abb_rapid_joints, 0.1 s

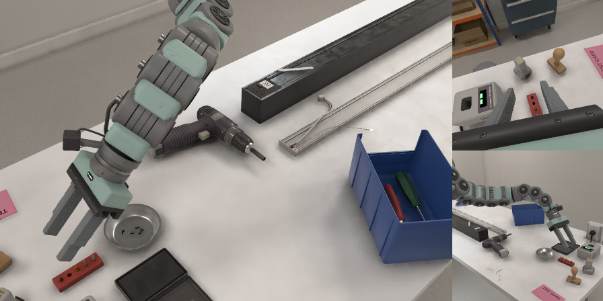R joints 30 8 -28 16 -82 -23 46, 744 -136 115, 40 -56 -72, -79 -61 3, 50. Torso joints 365. Base. Camera 1203 145 747, -74 -2 -68, -4 100 1
MoveAbsJ [29.5,8.4,-28.4,16.3,-82.3,-23.2,46.2], vmax, fine, tool0;
g_MoveTo 50.1;
Set_torso [364.6];
Set_base [0.0,0.0,0.0];

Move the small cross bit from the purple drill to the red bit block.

MoveAbsJ [29.9,8.1,-31.0,17.8,-82.2,-24.4,38.7], vmax, fine, tool0;
Set_base [0.0,0.1,0.0];
